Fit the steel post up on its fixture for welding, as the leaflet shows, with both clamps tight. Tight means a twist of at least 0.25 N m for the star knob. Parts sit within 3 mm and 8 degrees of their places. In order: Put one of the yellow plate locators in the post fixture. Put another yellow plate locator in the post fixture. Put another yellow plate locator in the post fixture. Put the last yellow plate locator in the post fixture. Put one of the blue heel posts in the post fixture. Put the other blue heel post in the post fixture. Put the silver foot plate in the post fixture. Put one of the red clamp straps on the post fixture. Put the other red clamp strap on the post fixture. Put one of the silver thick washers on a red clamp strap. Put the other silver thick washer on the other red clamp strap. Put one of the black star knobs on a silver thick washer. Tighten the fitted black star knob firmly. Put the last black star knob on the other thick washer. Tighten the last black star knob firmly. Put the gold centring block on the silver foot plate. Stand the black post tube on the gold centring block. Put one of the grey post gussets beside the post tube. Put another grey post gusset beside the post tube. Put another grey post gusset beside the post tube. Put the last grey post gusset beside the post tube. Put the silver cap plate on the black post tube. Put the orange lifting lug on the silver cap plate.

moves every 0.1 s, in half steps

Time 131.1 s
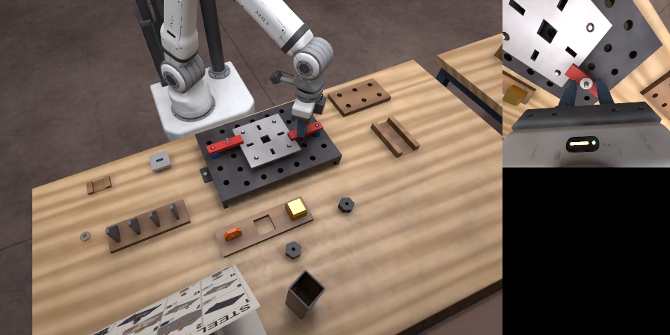C556 R529663391499600500542501591037e461561436

R482448494500508500500
R462446484500514500500
R431466469500518500500
R406490455500522500500
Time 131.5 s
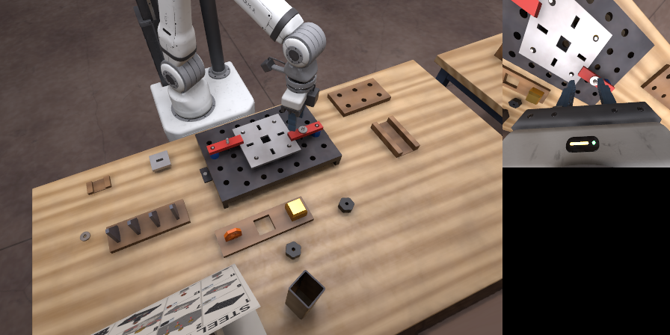C556 R521653387499600500550500586042e453559440

R391502449499526502500
R387506448499528502500
R388508447499530502500
R389508448499532502500
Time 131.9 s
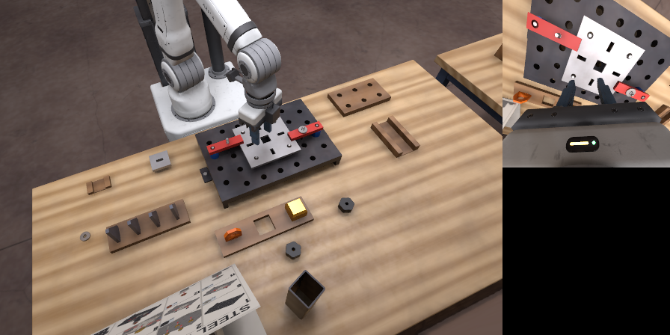C556 R498654376499600500567500574042e445558443

R389508448499534502500
R389508448499534502500
R389510445499536502500
R389512445500536503500
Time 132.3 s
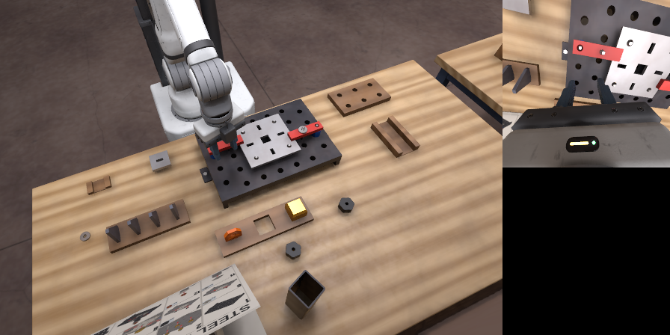C556 R474656365500600500584500555042e441557442

R386510445500536503500
R386508445499536502500
R388508447499538502500
R390508446499538502500
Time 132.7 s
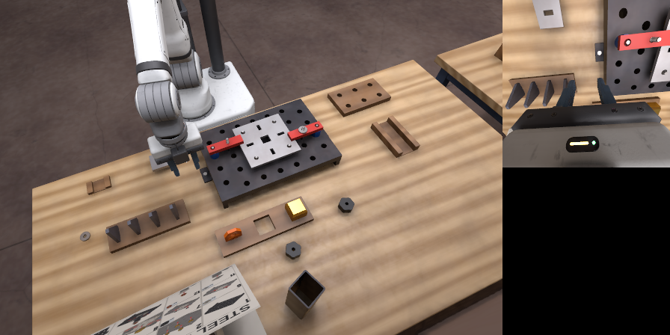C556 R450657354500600501595500530042e439558436

R390508446499536502500
R389508445499536502500
R389508448500536503500
R389510448500534503500
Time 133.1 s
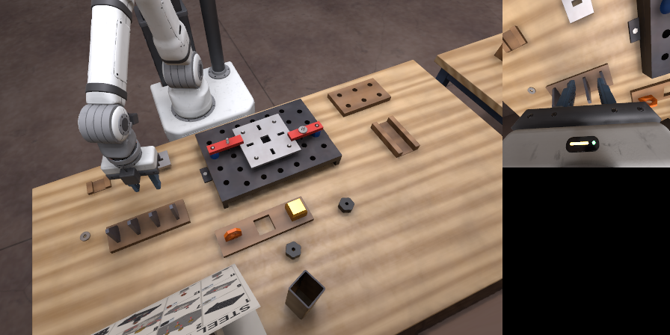C556 R427659342500600501600500504042e434561425

R388510447499532502500
R385510447499532502500
R385510447499532502500
R385518447499530502500
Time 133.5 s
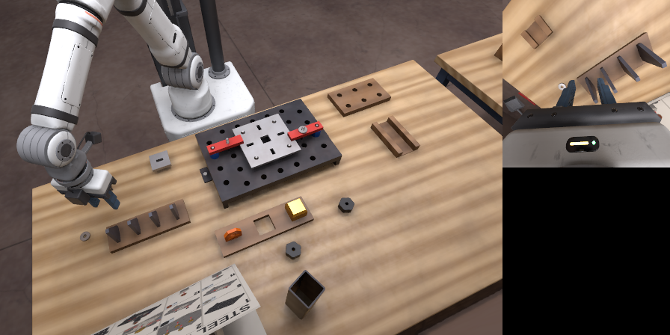C556 R403661331500600501598501480042e425566413

R390534446499526502500
R407554454499524502500
R440576470499522502500
R470580487499516502500
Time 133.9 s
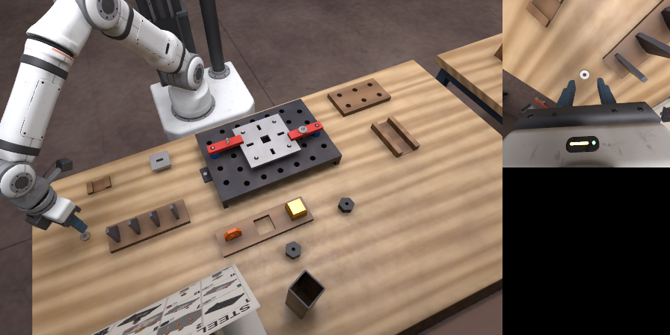C556 R384671322500600501593501462042e415575400

R491560496500508500500
R500536497
R503520500
R503510500
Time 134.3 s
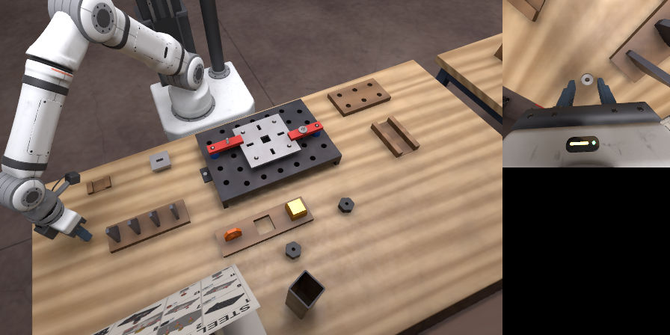C556 R383681321500600501591501459042e413578397

hold
hold
R500500500
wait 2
R502510501
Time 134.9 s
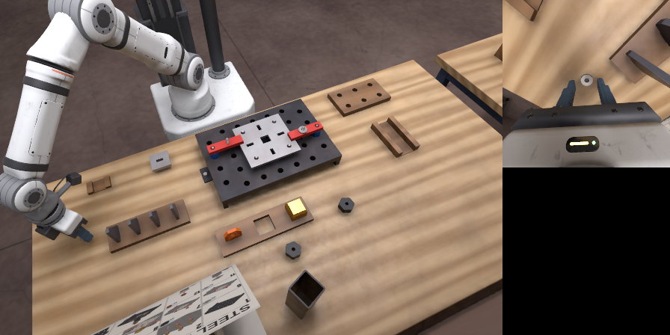C556 R383681321500600501591501459042e413578397

R503518502
R504518501
R503512500
hold
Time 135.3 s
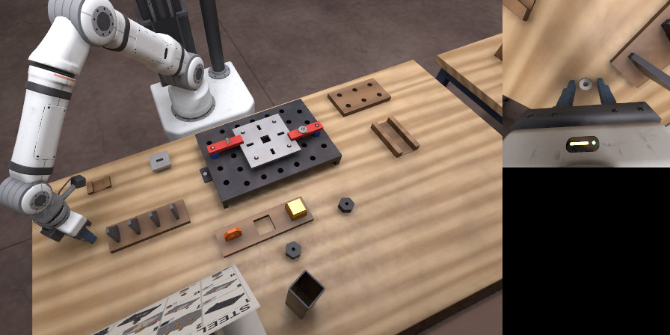C556 R383685321500600501591501459042e413579395

R500502500
R500502500500502500460
R500502500500502500460
R500502500500500500460
R500502500500500500463
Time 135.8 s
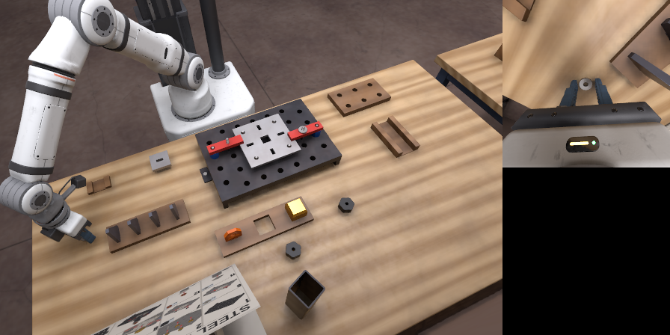C556 R383685321500600501591501459029e413578396

hold
hold
hold
hold
R500484500500498500500
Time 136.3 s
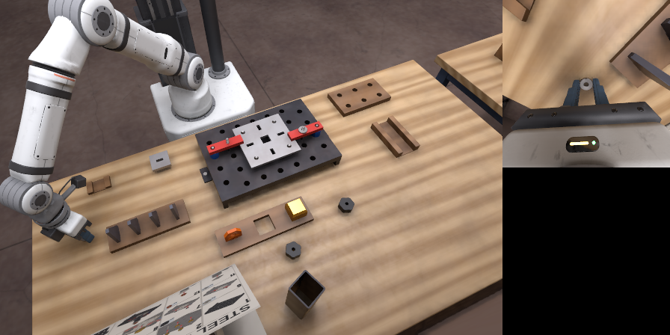C556 R383685322500600501591501459025e413578396

R500464503500496500500
R508444506500494500500
R522436514500492500500
R549442531500488500500
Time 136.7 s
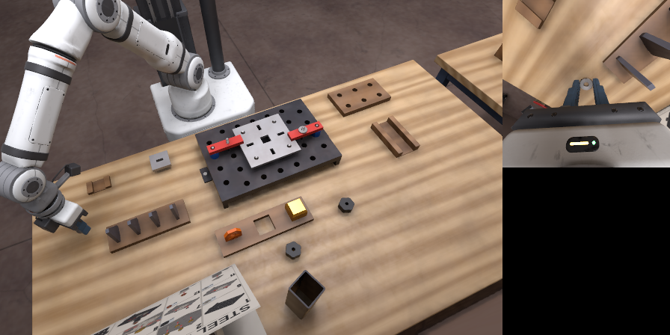C556 R387673324499600501593501464025e416574400

R576454549500484500500
R593462556500480500500
R600466559500478500500
R602470563501478498500
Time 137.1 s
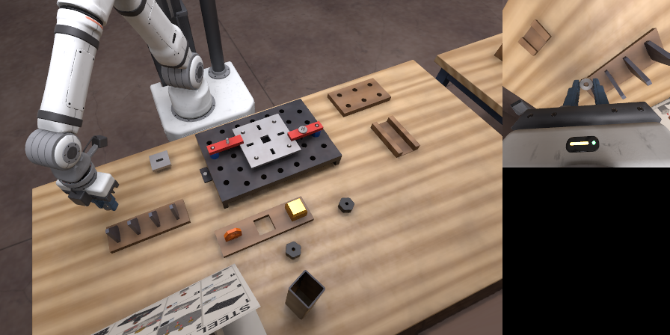C556 R407665336499600500597501478025e426565415

R603472569503476500500
R602472568503474500500
R602470568501474498500
R600468569501474498500
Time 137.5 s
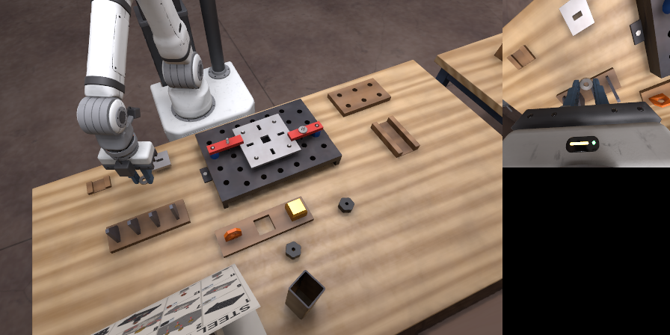C556 R429659351498600500600502496025e435559431

R600468569501474498500
R602470568501474498500
R603472566501476498500
R607472567501476498500
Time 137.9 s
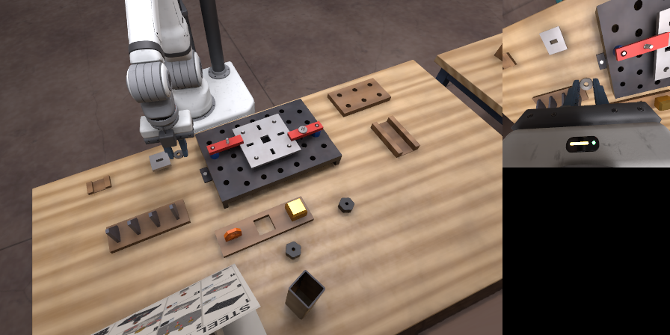C556 R451652365498600500599502515025e438557448

R607472567501476498500
R604472567501478498500
R600480564501480498500
R579514548501484498500
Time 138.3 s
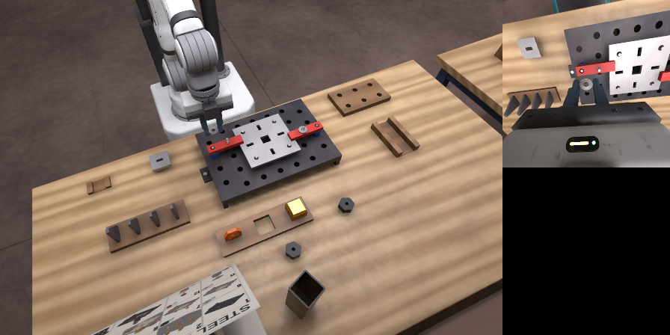C556 R472648379498600499595502530025e435557458

R555548531502488497500
R528552513502492497500
R509536504
R500520500500498500500
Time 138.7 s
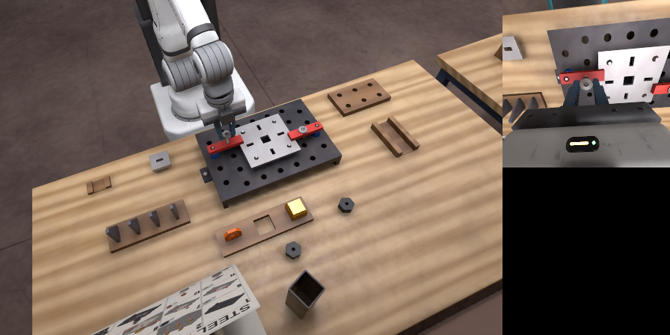C556 R477657382499600501594500535025e436557455

R498514499
R500508497
hold
R500502500
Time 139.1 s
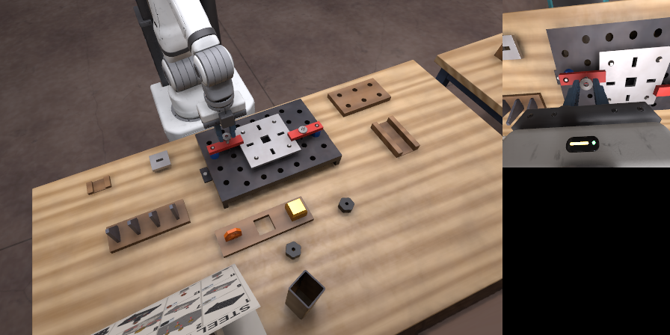C556 R477659382499600501594501535025e437557453

hold
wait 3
R502502501
R502504501
R499508502
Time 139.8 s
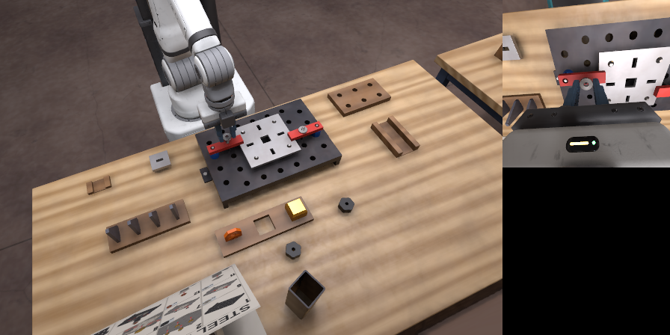C556 R477660382499600501594501535025e437557453

R499510502
R500512500
R500512500
R500512500
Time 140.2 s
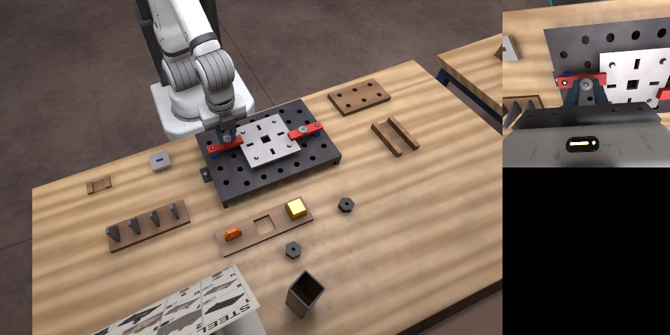C556 R477662382499600501594501535025e438557452

R500510500
R500510500
R500510500
R500512500
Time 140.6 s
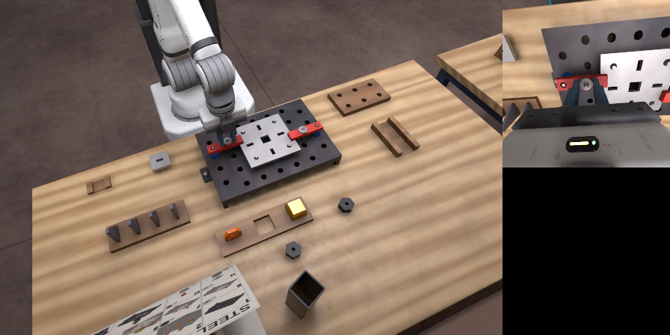C556 R477664382499600501594501535025e438557451

R500510500
hold
hold
R501500498
hold
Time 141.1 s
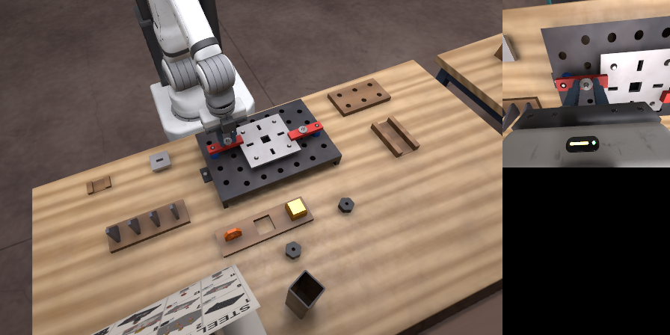C556 R477664382499600501594501535025e438557451

hold
hold
hold
R500500500500500500515
R500500500500500500512
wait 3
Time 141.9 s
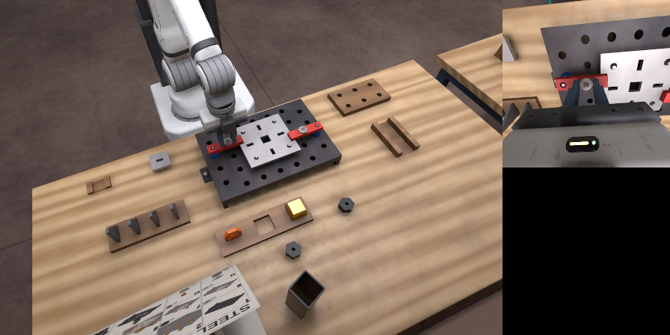C556 R477664382499600501594501535028e438557451

hold
hold
hold
R499488502500498500521
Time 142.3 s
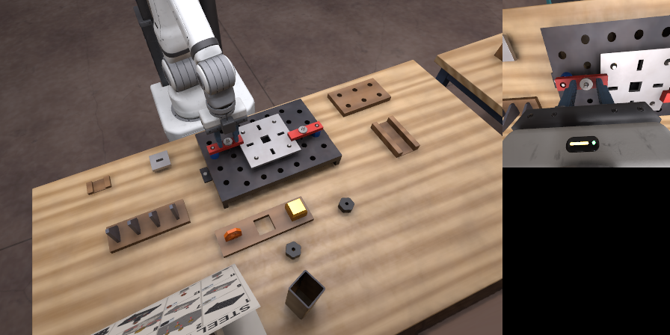C556 R477664382499600501593501536037e438557451

R500468503500496500500
R508452499500492500500
R522442491500486500500
R546454475500476500500
